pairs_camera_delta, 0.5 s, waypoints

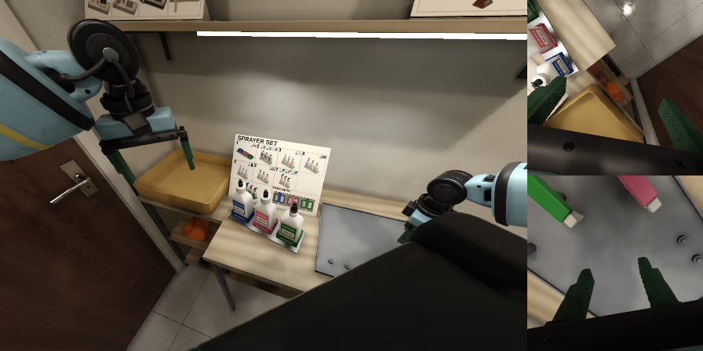R 454 188 560, 0 77 64, -76 42 -50, 53. L -219 -13 378, 0 76 65, -93 24 -28, 110. Base. Camera 639, 0 -76 -65

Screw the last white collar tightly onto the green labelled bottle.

R: position x=+138 y=+62 z=-5 rotation rx=+0.3 ry=-25.9 rz=-21.5 | L: position x=+0 y=+0 z=+0 rotation rx=-0.1 ry=+0.0 rz=+0.2 | base forward=+0 left=+0 turn_left=+0.0
